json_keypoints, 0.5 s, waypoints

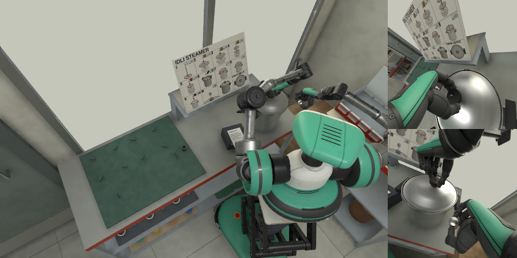R 452 -146 206, -9 24 -97, 94 34 0, 8, tips 17 30 106, 18 63 108, 6 45 63, -10 43 56, -22 42 51. L 519 -5 234, 1 -2 -100, -25 -97 2, 34, tips 14 -21 124, 23 -69 125, 6 -71 125, -10 -43 56, -22 -42 51. Base. Camera -326 471 1252, 54 -4 -84, -7 -100 0
{"right": {"points": [462.8, -175.5, 321.7, 439.1, -151.0, 205.8, 465.6, -141.5, 205.8], "thumb": [17.0, 30.4, 106.5], "index": [17.8, 62.5, 107.8], "middle": [6.3, 44.6, 63.0], "ring": [-9.7, 43.2, 55.8], "little": [-22.0, 41.8, 51.1]}, "left": {"points": [518.2, -2.9, 354.2, 512.3, -31.1, 234.6, 525.9, 20.9, 233.8], "thumb": [13.9, -21.4, 124.3], "index": [23.4, -69.3, 125.1], "middle": [6.5, -70.9, 125.1], "ring": [-10.2, -43.2, 56.0], "little": [-22.0, -42.0, 51.0]}, "base": [0.0, 0.0, 0.000]}

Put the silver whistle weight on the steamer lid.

{"right": {"points": [463.1, -175.7, 322.0, 443.3, -149.8, 206.1, 462.1, -143.0, 206.1], "thumb": [16.8, 34.3, 104.5], "index": [18.8, 57.1, 105.4], "middle": [6.3, 44.3, 63.3], "ring": [-9.8, 43.4, 55.4], "little": [-21.6, 41.7, 51.5]}, "left": {"points": [520.0, -4.3, 351.4, 500.3, -11.9, 231.7, 537.8, -1.9, 231.2], "thumb": [17.3, -44.2, 118.3], "index": [21.8, -57.7, 122.1], "middle": [5.8, -59.9, 122.1], "ring": [-10.4, -43.3, 55.8], "little": [-21.6, -42.1, 50.9]}, "base": [0.1, -0.2, 0.000]}
